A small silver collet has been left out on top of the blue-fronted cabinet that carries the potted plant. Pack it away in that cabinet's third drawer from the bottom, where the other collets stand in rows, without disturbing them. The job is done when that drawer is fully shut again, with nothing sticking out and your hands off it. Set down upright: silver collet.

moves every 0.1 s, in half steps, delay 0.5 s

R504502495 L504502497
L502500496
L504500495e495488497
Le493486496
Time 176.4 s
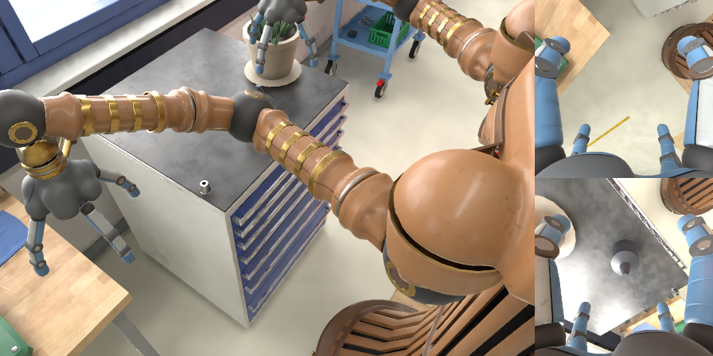C550 R508659504500600501441501420196t500390679i609500679m500609679r391500679e605632515 L408661354500600501560500580196t500610679i610500679m500390679r390500679e493633399

R503498495
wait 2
L500502496
hold
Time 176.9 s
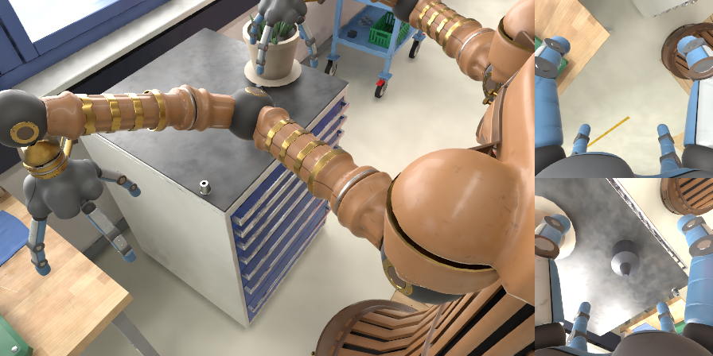C550 R508659504500600501441501420196t500390679i609500679m500609679r391500679e606632515 L409661354500600500560500580196t500610679i610500679m500390679r390500679e494631400

hold
R500498496 L502502492
L503502490
hold
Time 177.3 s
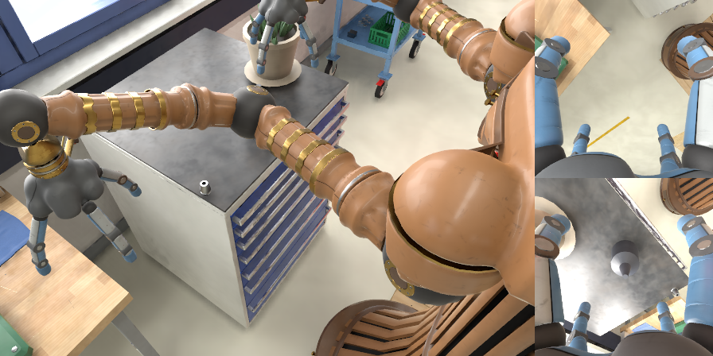C550 R508659504500600501441501420196t500390679i609500679m500609679r391500679e606632515 L409661354500600500560500580196t500610679i610500679m500390679r390500679e494631400

L501500494
L500500496
Rt500501500i499500500m500499500r501500500 Lt500499500i499500500m500501500r501500500
R486500493501500507500t500507500i494500500m500494500r506500500e470490494 L502502496t500493500i493500500m500507500r507500500e490492493
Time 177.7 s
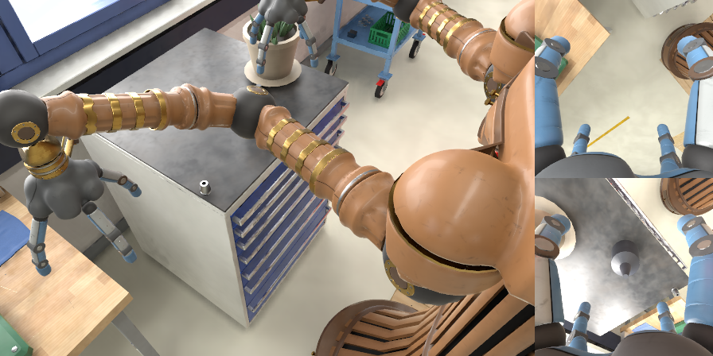C550 R508659504500600501441501420196t500390679i609500679m500609679r391500679e605632515 L409661354500600500560500580196t500610679i610500679m500390679r390500679e494632400

R462502491502502514500t500512500i488500500m500488500r512500500e473478496 L504502497500502500500t500488500i488500500m500512500r512500500e498482499
R435502486501502525500t500511500i489500500m500489500r511500500e472464498 L507502504500504500500t500489500i488500500m500512500r512500500e500484500
R413502482501502534500t500508500i489500500m500489500r511500500e471482495 L509504509500504500500t500492500i489500500m500511500r511500500e502488501
R402502481502504541500t500505500i489500500m500489500r511500500e461514490 L511506514500506500500t500495500i489500500m500511500r511500500e508484506
R400506482502504541500t500505500i489500500m500489500r511500500e453540486 L513508520500508500500t500495500i489500500m500511500r511500500e517472511
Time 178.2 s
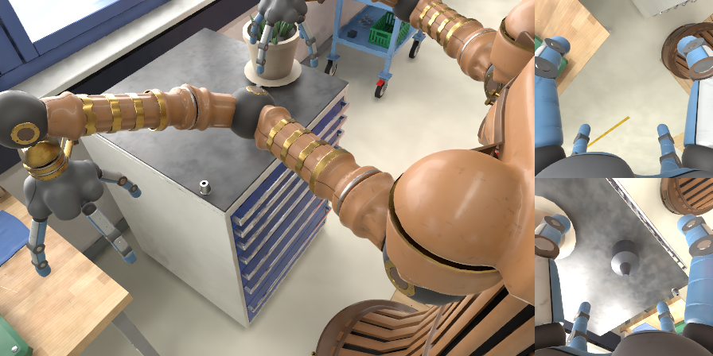C550 R507659504500600501441500420196t500391679i609500679m500609679r391500679e606631515 L409661353500600500559500580196t500609679i609500679m500391679r391500679e494631400

R401508480502504541500t500506500i489500500m500489500r511500500e449562482 L517510524500508500500t500494500i489500500m500511500r511500500e522468515
R401506479501504543500t500507500i489500500m500489500r511500500e446574478 L518510527499508502500t500493500i489500500m500511500r511500500e523468516
R407506477501504543500t500508500i489500500m500489500r511500500 L518512527499510502500t500492500i489500500m500511500r511500500e523470511
R411506477501504543500t500508500i489500500m500489500r511500500 L517512528500510500500t500491500i488500500m500512500r512500500e518472509
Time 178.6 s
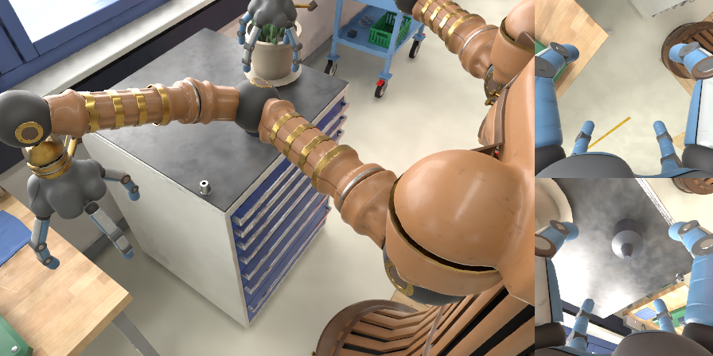C550 R491659502481598502440490420170t500405679i594500679m500594679r406500679e605627515 L410662356500600501562499579170t500595679i594500679m500406679r406500679e498626403

R414506476501504543500t500509500i489500500m500489500r511500500 L517510528500510500500t500491500i488500500m500512500r512500500e517470506
R416506477501504543500t500509500i489500500m500489500r511500500 L518510527498510499500t500491500i488500500m500512500r512500500e515472505
R423510476499506542500t500509500i488500500m500488500r512500500 L520514528498510499500t500491500i488500500m500512500r512500500e512490503
R426504477499506544500t500509500i488500500m500488500r512500500 L517508528499508502500t500491500i488500500m500512500r512500500
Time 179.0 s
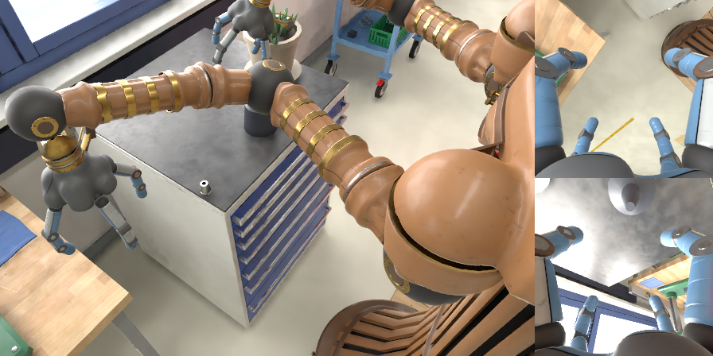C550 R468661499454588504443473422149t500412679i581500679m500581679r419500679e599639512 L413665362500600501567500575149t500588679i580500679m500420679r420500679e507617408

R431508473499506542500t500510500i488500500m500488500r512500500 L519512529500508500500t500490500i488500500m500512500r512500500
R434504472499506542500t500511500i487500500m500487500r513500500 L517510528500510500500t500488500i488500500m500512500r512500500
R438506472497506543500t500512500i487500500m500487500r513500500 L518514527500510500500t500488500i487500500m500513500r513500500
R443508470495506542500t500512500i487500500m500487500r513500500 L518512527500510500500t500488500i487500500m500513500r513500500
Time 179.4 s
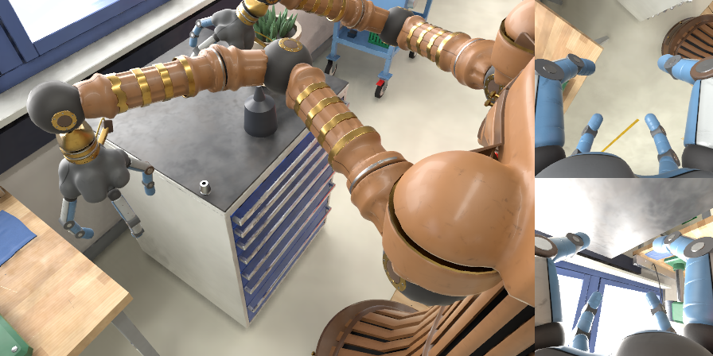C550 R449661495430571506451458424125t500424679i567500679m500567679r433500679e596652508 L417667369500600500572499569123t500576679i566500679m500434679r434500679e515609411

R452508470496508540500t500513500i493500500m500493500r507500500 L518512527500510500500t500487500i494500500m500506500r506500500
R458506468498508541500t500513499i494500499m500494499r506500499 L518512527500510500500t500487500i495500500m500505500r505500500e497514501
R467508468495508542500t500513499i496500499m500496499r504500499 L518512527500510500500t500487500
R476510466493508541500t500503499i493500498m500493498r507500498 L519512529500510500500t500498499i493500498m500507498r507500498
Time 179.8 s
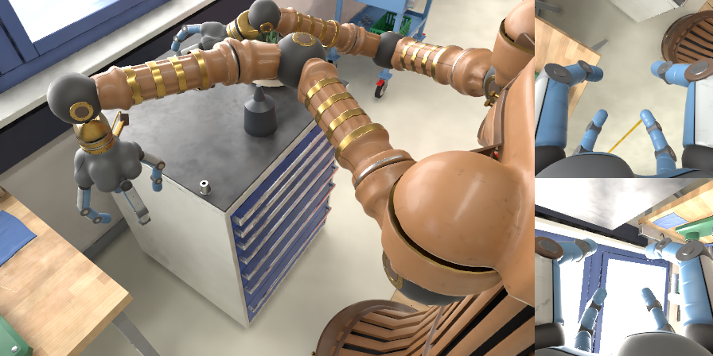C550 R433661491413548508462444426097t500436679i553500679m500553679r447500679e592669501 L421670376500600500577500564096t500563679i552500679m500448679r448500679e521611414

R487510463493508541500t500500501i499500500m500499500r501500500 L518512527500510500500t500499500i499500500m500501500r501500500
R497510461491510540500t500504500i499500500m500499500r501500500 L518510527502510501500t500498500
R512512461490510539500t500508498i491500497m500491497r509500497 L518510527502508501500
R528514460491512538500t500501500i501500501m500501501r499500501 L518512527500508500500i501500500m500499500r499500500
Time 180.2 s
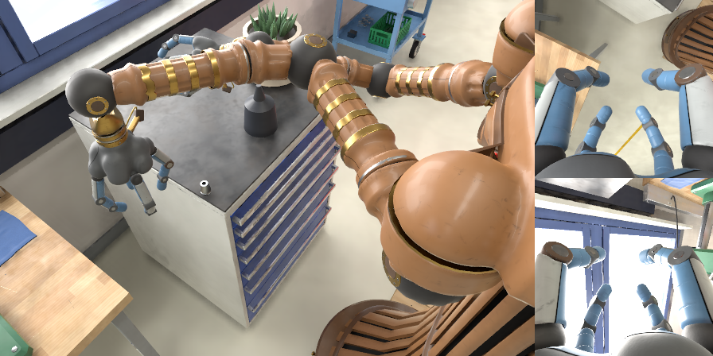C550 R422661486403521511477433430071t500452679i543500679m500543679r457500679e589689486 L425672383500600500582500558070t500547679i543500679m500457679r457500679e527612416

R548516461490512535500t500501500i499500500m500499500r501500500 L516512526500508500500e486512497
R566520461489512532500i505500502m500505502r495500502 L515510523501508498500
R577520466489512528500 L514508522500508500500
R581522471489512522500 L515508520500508500500
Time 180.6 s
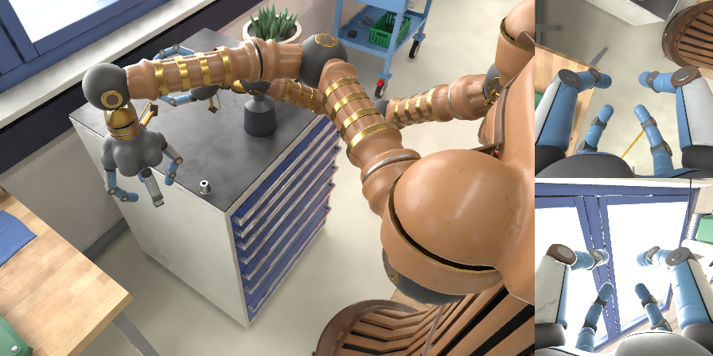C550 R419662479402495517493424436063t500458679i539500678m500539678r461500678e588709464 L428675390500600500586500552064t500543679i540500679m500460679r460500679e533615418

R580522477489512517500e529530414 L515508520500508500500
R586524480491510513500e538524427 L514510522500508500500
R600524482492510512500e549522431 L515512525502508501500
R612528481491512509500 L517512528502510501500
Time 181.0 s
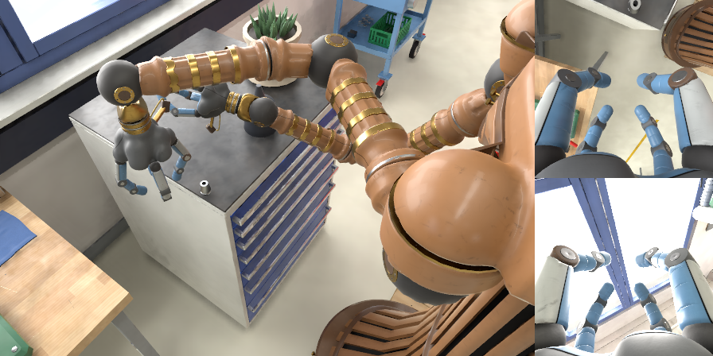C550 R430663472407474525508419442059t500460678i538500678m500538678r462500678e595725435 L432677396500600500589500546062t500541679i541500679m500459679r459500679e538616419

R616530481492512507500 L519512529500510500500
R614532485493510505500 L519512529500510500500
R609534486493510501500 L519514529500510500500e483512498
R605538489494510499500 L519512529500510500500
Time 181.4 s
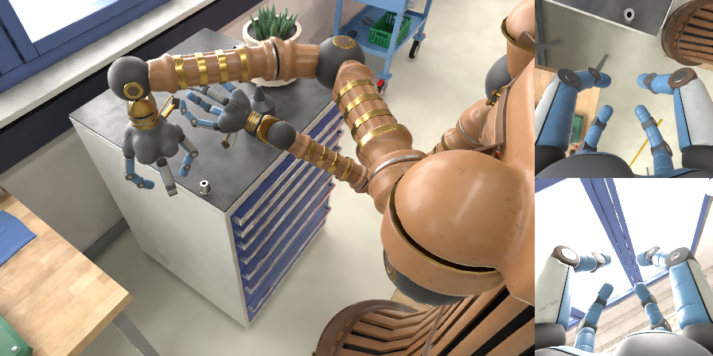C550 R447668467412466534513416448060t500460678i540500679m500540679r460500679e609732415 L435679402500600500591500541063t500541679i541500679m500459679r459500679e542617419

R607542490495510497500 L517510528500510500500
R606548492495510496500 L518512527502508501500
R605554494498510495500 L519512529502508501500
R602560496499510493500 L519510529500510500500
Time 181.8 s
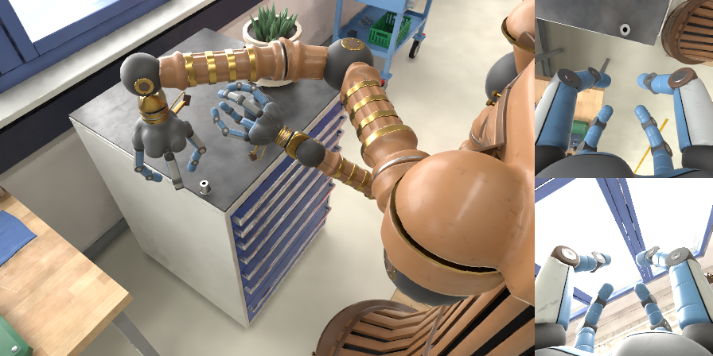C550 R472675464416466542512413452060t500460678i540500679m500540679r460500679e631735404 L438682409500600500594500534063t500541679i541500679m500459679r459500679e546619420

R599564497498510490500 L517512528500510500500e480510499
R597566498499510488500e561478476 L518512527500510500500
R595570502501510489500e562474492 L516510526500510500500
R589576505503510488500e557474510 L514508522502508501500
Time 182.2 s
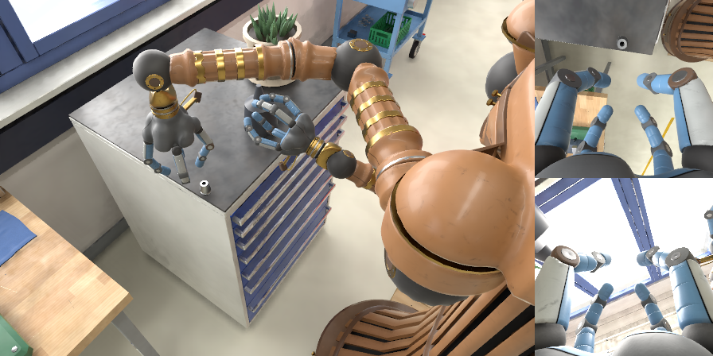C550 R494684462418471549505411455060t500460678i540500679m500540679r460500679e654732392 L442684416500600500596500527063t500541679i541500679m500459679r459500679e551620421

R583582507504510487500e553478519 L511510519502506501500
R574578507503508488500e538484518 L509506513500504500500
R558564508504506491500 L507504508500504500500
R538546505504506493500 L505502503
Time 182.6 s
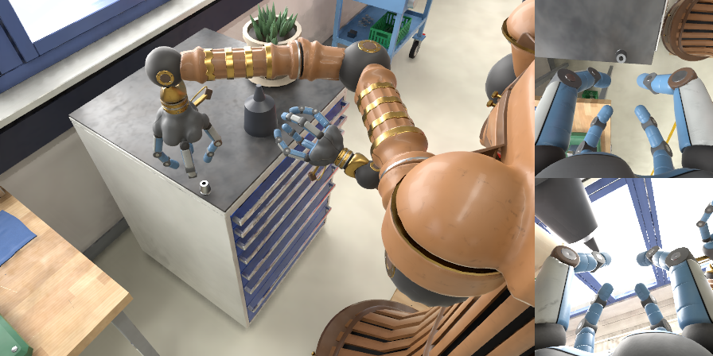C550 R515697463419478555495410456060t500460678i540500679m500540679r460500679e674724384 L446686422500600500598500520063t500541679i541500679m500459679r459500679e555621421

R518524500
L500502496
hold
hold
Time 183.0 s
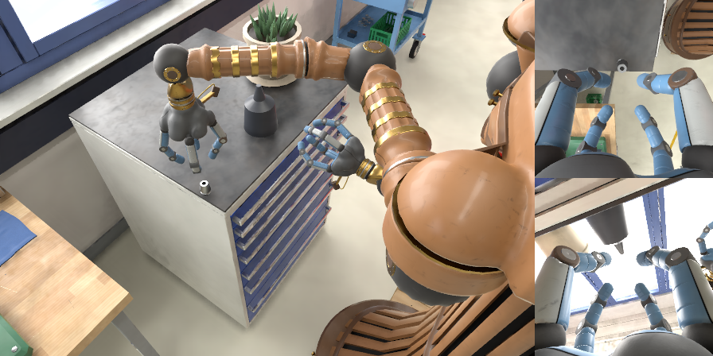C550 R531712465420483558485412454060t500460678i540500679m500540679r460500679e691716390 L448688427500600500599500516063t500541679i541500679m500459679r459500679e557621421

R504508497 L500504496
R504520497e466536488 L500516496e461526499
R502536496e465554485 L501532498e461544499
R502548496e466564492 L501546498e461556499
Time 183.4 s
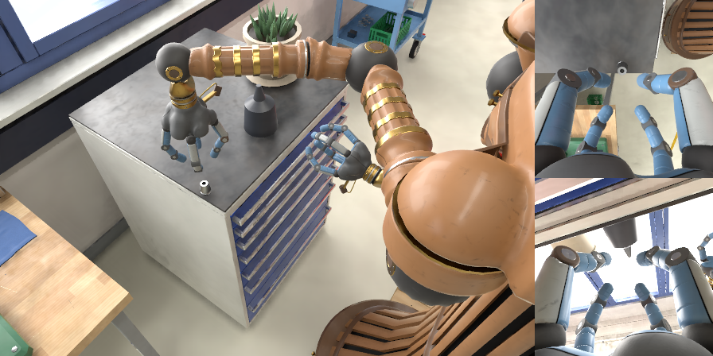C550 R534716466421484560482413453060t500460678i540500679m500540679r460500679e692715391 L449688427500600500599500515063t500541679i541500679m500459679r459500679e557622421

R503554495e469562500 L502552496e461558499
R503554495e469562500 L500550496e461554499
R502548496e467562495 L500544496e461550499
R502540496e466562488 L502536496e461546499
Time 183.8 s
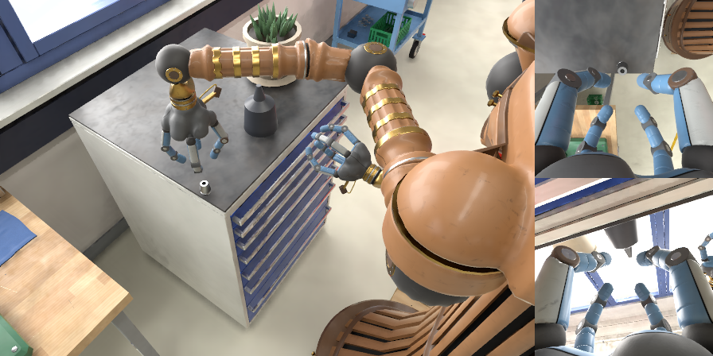C550 R535719467421485560482413454060t500460678i540500679m500540679r460500679e692719390 L448691427500600500599500515063t500541679i541500679m500459679r459500679e557625421

R502528496e465556481 L502524496e462540499
R502512496e465538481
Re466522488
hold
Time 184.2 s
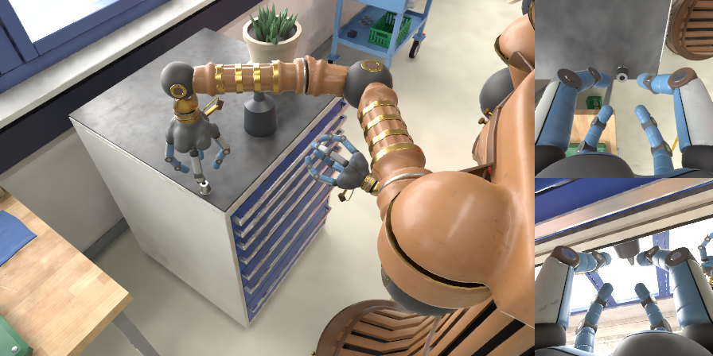C550 R535729466421484560482413454060t500460678i540500679m500540679r460500679e692728392 L448702427500600500599500515063t500541679i541500679m500459679r459500679e557635421

hold
hold
R506520501501500498500t500495501i505500500m500505500r495500500 L502502496t500495500i496500500m500504500r504500500
R513540509500500496500t500494501i506500500m500506500r494500500 L502504496i495500500m500505500r505500500
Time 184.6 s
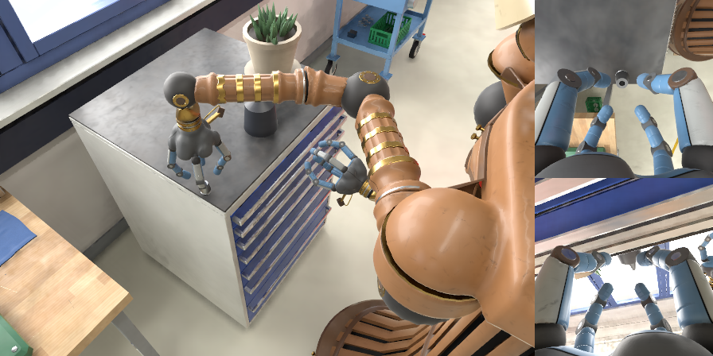C550 R535733467421484560482413454060t500460678i540500679m500540679r460500679e691733390 L448705427500600500599500515063t500541679i541500679m500459679r459500679e557639421

R523566518501500494500 L501506498t500498499i497500499m500502499r502500499
R529584523502500492500 L499508497t500494498i491500497m500509497r509500497
R532592527501500489500 L500510496t500498499i498500499m500502499r502500499
R532594527501500489500e484514532 L502510496t500494498i493500498m500507498r507500498
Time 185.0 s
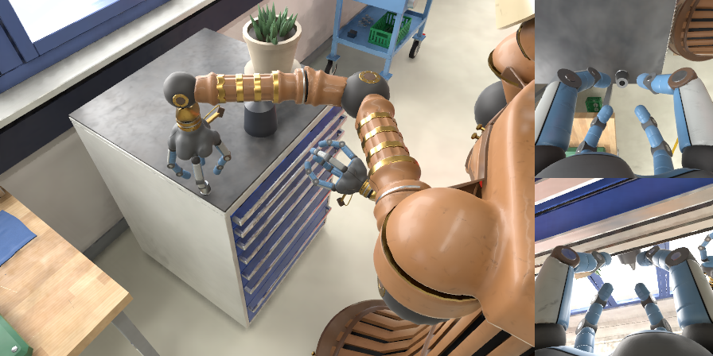C550 R535733467421484560482413453060t500460678i540500679m500540679r460500679e692733391 L448706427500600500599500515062t500541679i541500679m500459679r459500679e557639421

R530596526501500489500 L502512496t500493497i490500496m500510496r510500496
R529596527501502489500 L500514496t500492497i489500496m500511496r511500496
R529594527501502489500 L500516496t500505503i506500503m500494503r494500503
R530594526501500489500e472518531 L500518496t500508504
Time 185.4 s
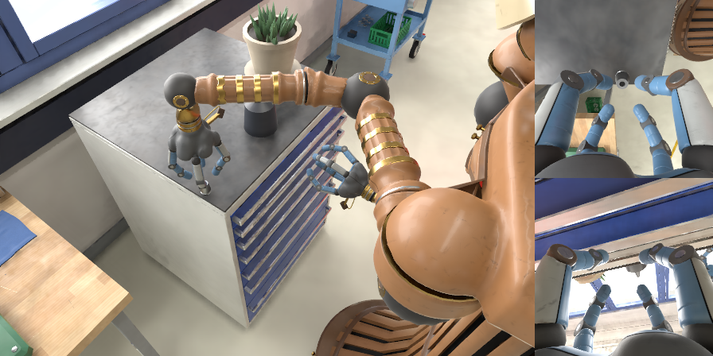C550 R539748471420488559478415453071t500455679i545500679m500545679r455500679e696731401 L448707428500600500599500515049t500535678i534500677m500466677r466500677e556640421

R530594526502500487500 L502518496
R530594526502500487500 L502520496
R529594527501500489500 L502522496
R531594528501502489500e461524530 L499520497
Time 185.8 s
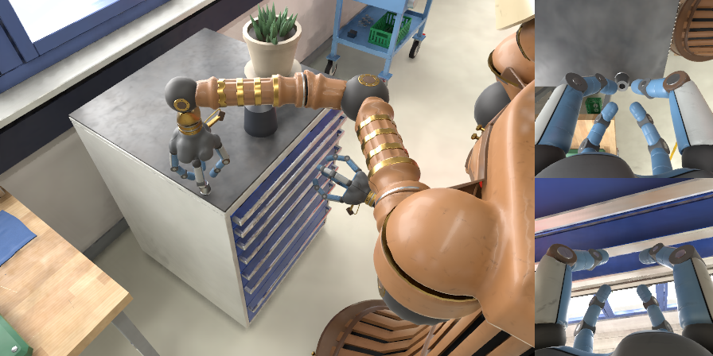C550 R546769478420493559471417452072t500455679i545500679m500546679r454500679e696731410 L448710427500600500599500515032t500527675i524500674m500475674r475500674e556642421

R531594528501502489500e456524525 L500518496e463512498
R531594528501500489500e455522529 L500516496
R528592529501500489500 L502516496
R530592530500502487500 L502516496
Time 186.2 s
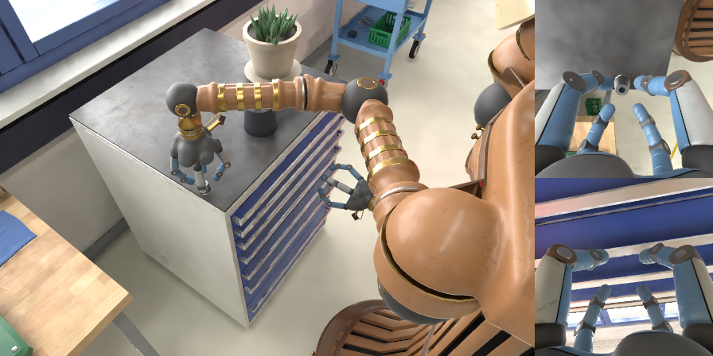C550 R552790484419499558466420450072t500455679i545500679m500546679r454500679e694732418 L448714427500600500599500515051t500536679i535500679m500465679r465500679e557645421

R529592527500500487500 L500514496
R528592529501500489500e435528528 L499510497
R516590535501502489500 L499510497
R502584541501502489500 L500508496
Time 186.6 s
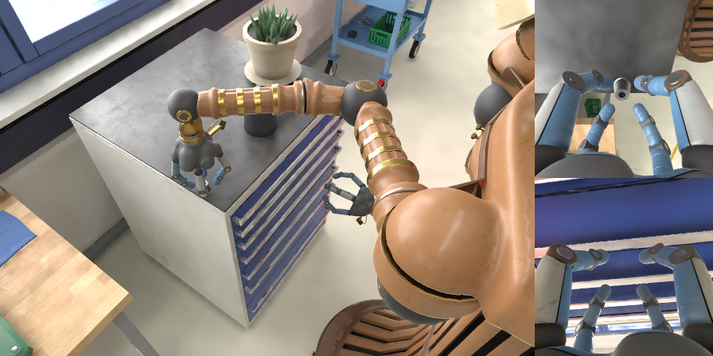C550 R558810491419504558460423449072t500455679i545500679m500546679r454500679e687735424 L448717428500600500599500515052t500536679i535500679m500464679r464500679e556646421

R482562547500500491500 L500506496
R464540547e409526522 L502506496
R451524545498502495500e412522517 L502506496
R445510544e416516521 L502506496
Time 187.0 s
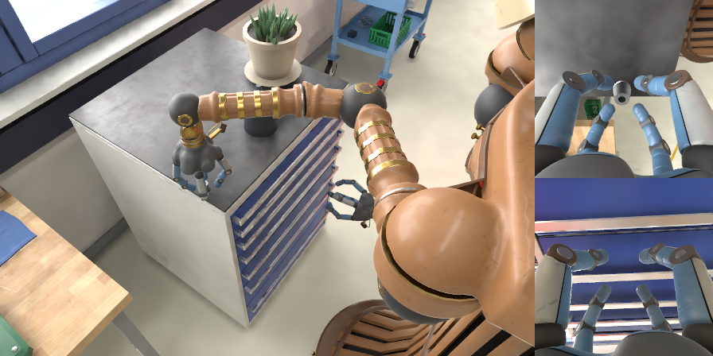C550 R564831498419509558455427449072t500455679i545500679m500546679r454500679e676740430 L448720428500600500599500515052t500536679i535500679m500464679r464500679e556648421

R445498540e424510523 L502504496
R458494526e440506522 L502504496
R475494515501502498500e457502519 L500504496
hold
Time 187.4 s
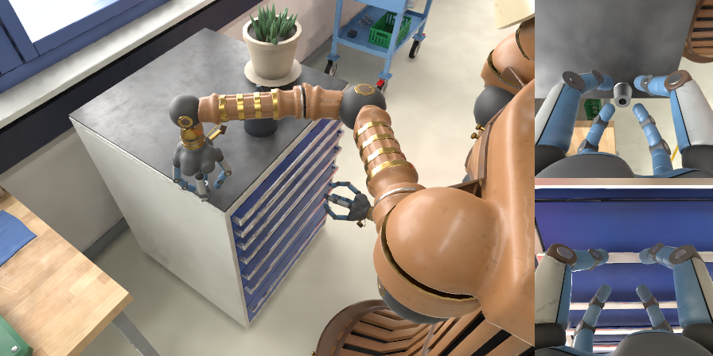C550 R559843508419512558452429448072t500455679i545500679m500546679r454500679e659745436 L448722428500600500599500515052t500536679i535500679m500464679r464500679e556648421

R498494499
hold
hold
hold
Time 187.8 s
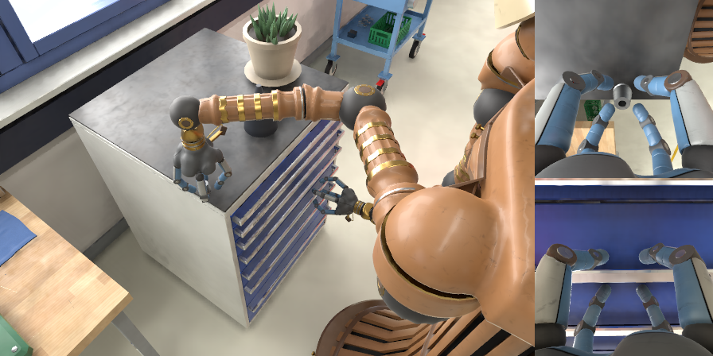C550 R549844516420514558451430448072t500455679i545500679m500546679r454500679e650745439 L448722428500600500599500515052t500536679i535500679m500464679r464500679e556649421

hold
L501500498
hold
L501500498
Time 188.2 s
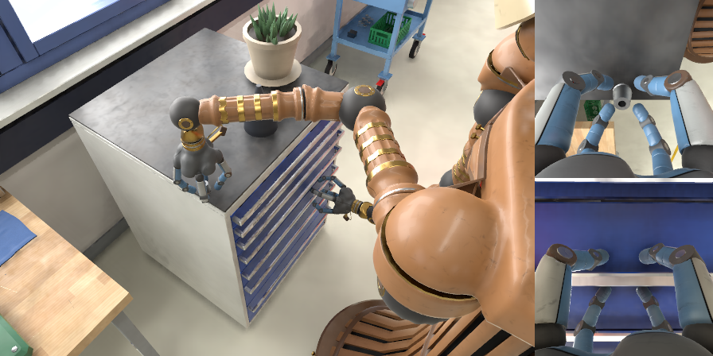C550 R548844517420514559450430449072t500455679i545500679m500545679r455500679e650746439 L448723428500600500599500515052t500536679i535500679m500464679r464500679e556649421

Rr499501500
hold
Rt500502499i499500500m500499500r500501500 Lt500498500i499500500m500501500r501500500
Rt500508499i493500500m500493500r506500500 Lt500492500i493500500m500507500r507500500
Rt500513500i488500500m500488500r511500500 Lt500487500i488500500m500512500r512500500
Rt500511500i488500500m500488500r512500500 Lt500487500i488500500m500512500r512500500
Rt500511500i487500500m500488500r512500500 Lt500494500i494500500m500506500r506500500
Rt500512500i487500500m500487500r512500500 Lt500496500i494500500m500506500r506500500
Rt500512500i487500500m500487500r512500500 Lt500496498i495500498m500505498r505500498
Rt500510500i488500500m500488500r513500500 Lt500494497i492500496m500508496r507500496
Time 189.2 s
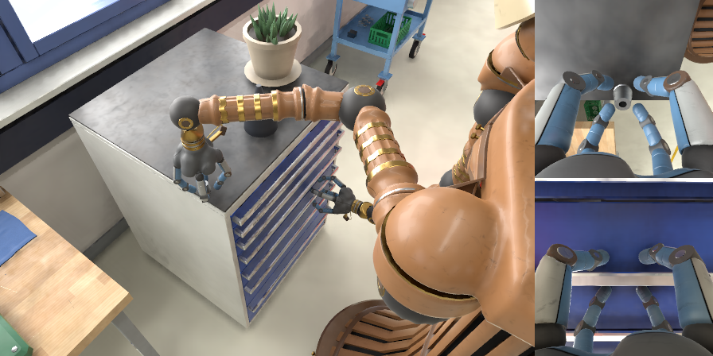C550 R548844517420514559450430448064t500459679i542500679m500542679r457500679e650746439 L448723428500600500599500515044t500531679i532500679m500468679r468500679e556649421

Rt500498499i493500499m500493499r506500499 Lm500506496
Ri499500499m500495500r506500500 Lm500506496
R502492496t500510495i490501494m500492495r508500495 Lt500495497i493500496m500507496r505500497
Rt500520492i479502488m500483489r518500489 Lt500494497i491500496m501509496r507500497
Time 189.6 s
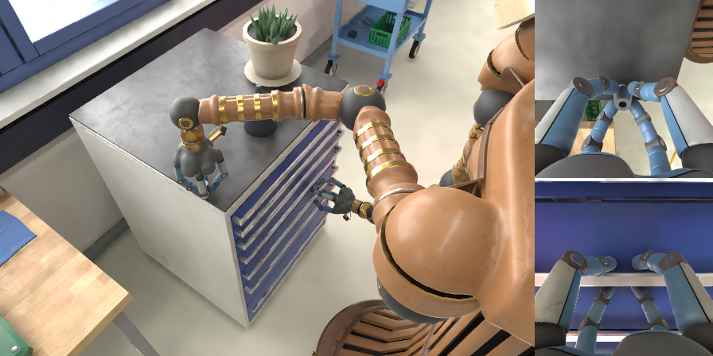C550 R548844517420514559450430448034t500474679i527500680m500527679r471500679e650746439 L448723428500600500599500515025t500522680i523500680m500477680r477500679e556649421

Rt500526487i469502480m500472480r526500481 Lt500493496i490500495m501510495r508500496
Rt500525486i469502480m501473481r526498482 Li489500494m501511495
Rt500520488i476503484m502478485r521497486 Lr508500496e462532495
Rt500516490i480503486r518500488 Le463548493
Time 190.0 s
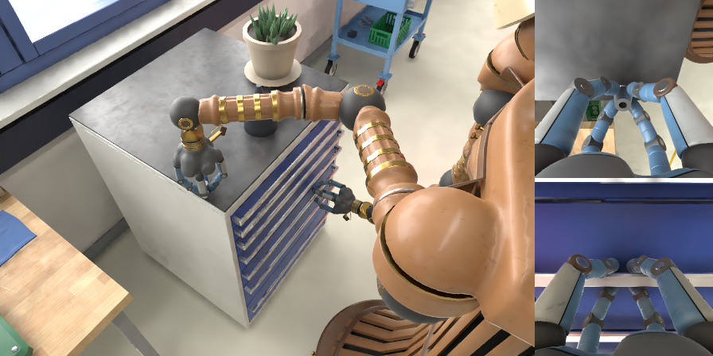C550 R548844517420514559450430448025t500474679i521499680m500519680r481500679e650746439 L448723428500600500599500515023t500520679i522500679m500478678r479500678e556649421

Rt500516491i481503487m500481488r517500489 Le457550492
L500494496
Rt500515491m500482488 L500476496e462490499
Ri482503488m500482488r516500489 L510454489e472474502
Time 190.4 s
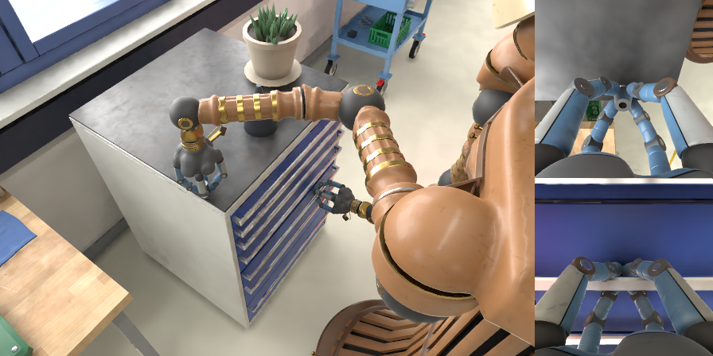C550 R547845517420514559450430449006t500485676i510497674m500510674r489500673e649746439 L448723428500600500599500515023t500520678i522500678m500478678r479500677e556651420

Rt500514492m500483489r516500490 L532438476e492472503
L553444459t500492496i488500494m501513493r510500495e513484502
Ri483503489r515500490 L570470443t500491495i486500492m501515492r512500494e531498500
Rm500484489 L581494435t500489494i484500491m501516491r513500493e539512497
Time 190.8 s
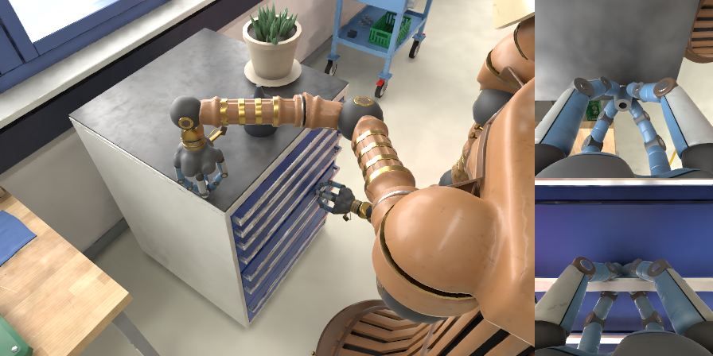C550 R548845517421514559450430449006t500485676i510497674m500510674r489500673e649746439 L448722428500600500599500515022t500520678i522500678m500478678r479500677e556655420

Rm500484490r514500491 L586504433e543520494
R505488494t500513493i484503490 L586508433e544522492
R512488488 L586508433i485500492e540518491
R526490479e505496512 L586512433e543518490
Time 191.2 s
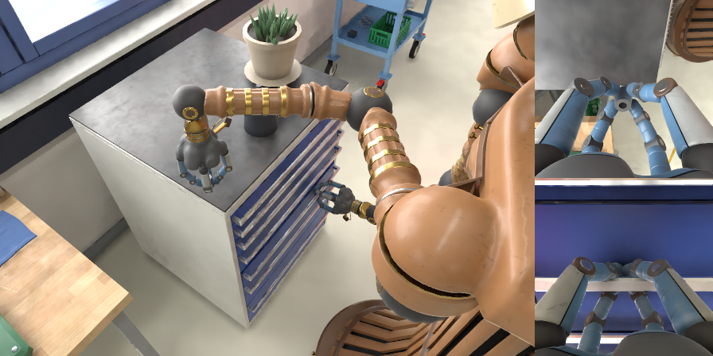C550 R548845517421514559450430449007t500485676i510497674m500510674r489500673e649746439 L456710422500600501599500515022t500520678i522500678m500478678r480500677e566650420

R540492468i484503490m500485491r513500492e519494507 L585520435e541540484
R551492460 L580536441e532588476
R560494454t500512493i486503491m500486491r512500492 L563556453e520582477
R567494450m500487491 L545576466e514546485
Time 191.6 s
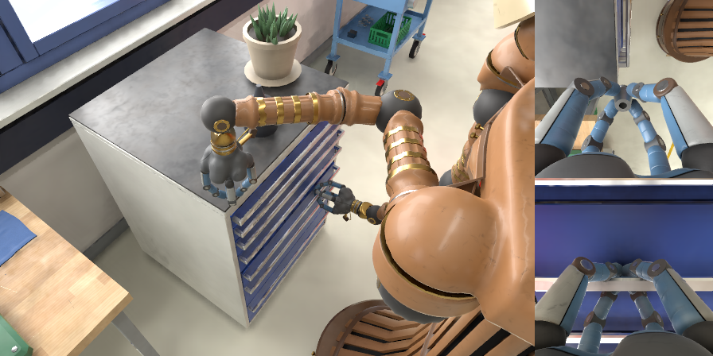C550 R548845517420514559450430449007t500484676i511497674m500510674r489500674e650746439 L474711409499600501599500515022t500520678i521500678m500478678r480500677e584653417

R574494445t500511494i487503492m500487492r512500493 L528592483e504524493
R578494440r511500493 L516602494e492518498
R581494439 L510606503e485522499
R580494441 L512604508e485536495
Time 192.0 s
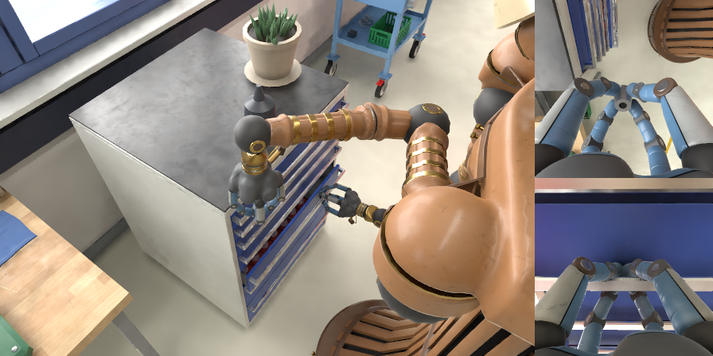C550 R556845511421514559450430450007t500484676i510497675m500510674r489500674e659744436 L492716396499600501599501515022t500520678i521500678m500478678r480500677e598666411

R579494443 L516600517e492544489
R579494443m500488492 L523596527e495542487
R580496441m500488493 L530592535e500536487
R580496441i488503492 L534588539e500532487
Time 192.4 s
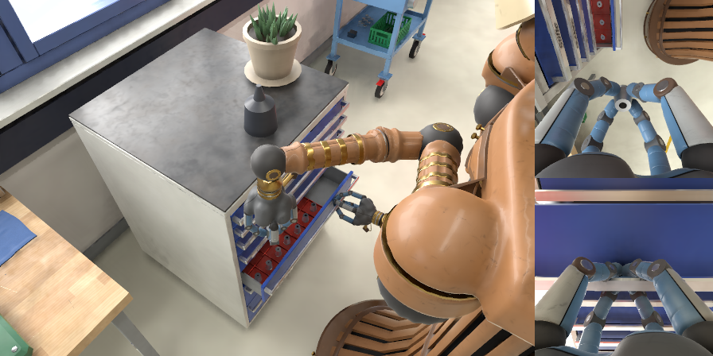C550 R572845499421515559449430450007t500484677i511497675m500510674r489500674e672741430 L497737394500600500599500515022t500520678i521500678m500478678r480500677e603670407

R579496443 L538584545e499528488
R573498447 L542580551e498524490
R562498455 L544576555e495522493
R549496464 L545572558r512501494e491520496
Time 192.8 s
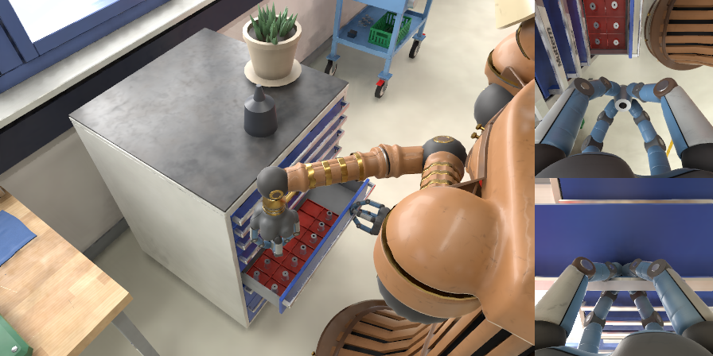C550 R589845487421514559450430450007t500484677i511497675m500511674r489500674e682738425 L501759399501600499599500515022t500520678i521500678m500478678r480500677e608678402

R536496473 L548570561
R525498481 L551568565
R513498491 L550564567
L550560567
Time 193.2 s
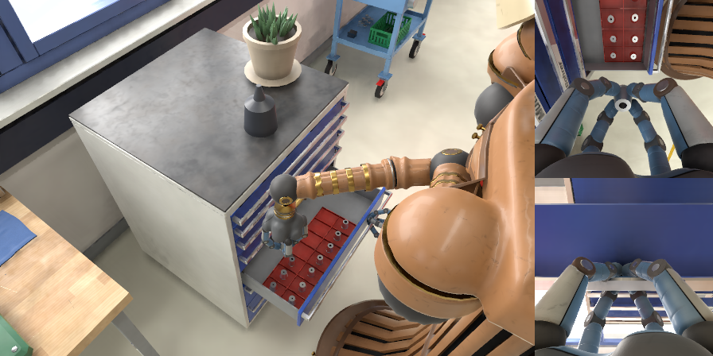C550 R604845475421514559450430449007t500484677i511497675m500511674r489500674e689735420 L509777410500600499599500515022t500520678i521500678m500478678r480500677e613683397

L552560566
L552558566
L552558566e463518513
L548554561e459518516
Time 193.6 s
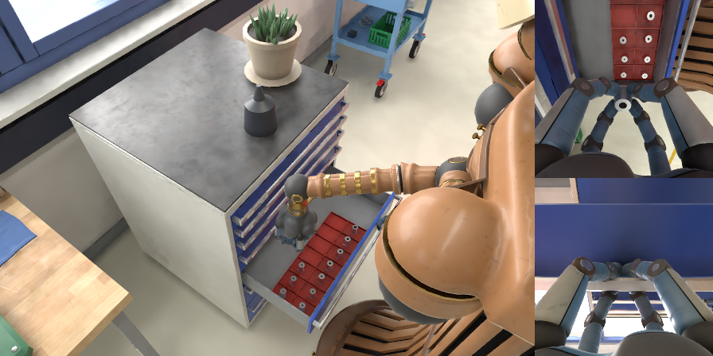C550 R611845470421514559450430449007t500484676i511497675m500511674r489500674e690734419 L520793424500600499599500515022t500520678i521500678m500478678r480500677e616686394

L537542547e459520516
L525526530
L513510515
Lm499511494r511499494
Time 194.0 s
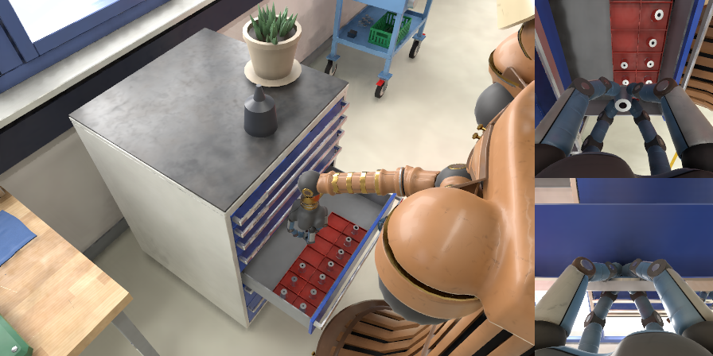C550 R611845470420514559450430449007t500484676i511497675m500511674r489500674e690734419 L531806439500600499599500515022t500520678i521500678m500478678r480500677e615689392

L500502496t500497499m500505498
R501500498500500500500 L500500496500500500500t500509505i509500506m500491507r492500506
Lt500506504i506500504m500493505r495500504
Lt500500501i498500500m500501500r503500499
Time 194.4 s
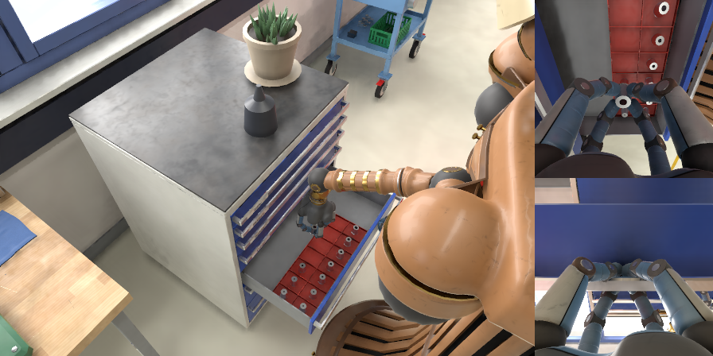C550 R611845470420514559450430449007t500484676i511497675m500511674r489500674e691734419 L538814449500600499599500515005t500512674i512500673m501488673r487501674e613692392

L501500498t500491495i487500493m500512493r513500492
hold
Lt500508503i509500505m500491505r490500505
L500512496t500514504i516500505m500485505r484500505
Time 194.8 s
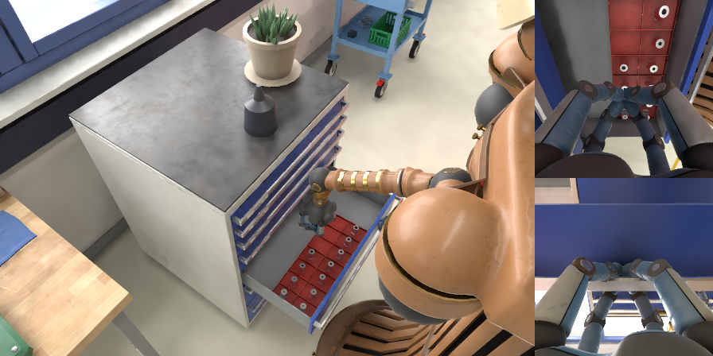C550 R611845470421514559450430450007t500485676i510497675m500511674r489501674e691734418 L538814449500600499599500515011t500516676i515500675m500486676r485500676e613692392

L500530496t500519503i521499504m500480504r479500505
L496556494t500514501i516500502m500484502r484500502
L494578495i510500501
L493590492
